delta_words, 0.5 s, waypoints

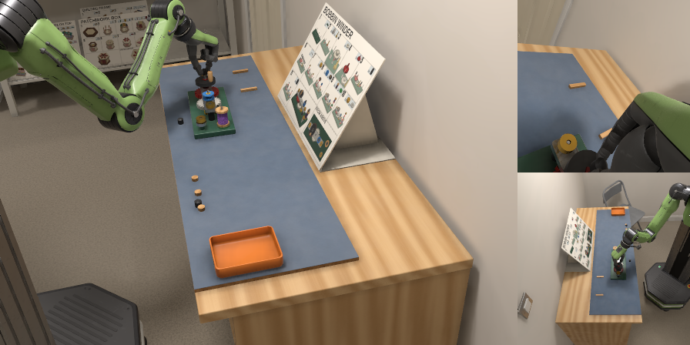R -197 664 1542, -1 100 0, 72 1 69, 3, tips 15 33 124, 16 59 125, 7 45 62, -10 43 56. Base. Camera 780, -4 55 83, 100 6 0

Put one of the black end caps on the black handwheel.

R down 11 near 1 ccw 1 close 3t503512496i502488496m500500500r500500500 B500500501
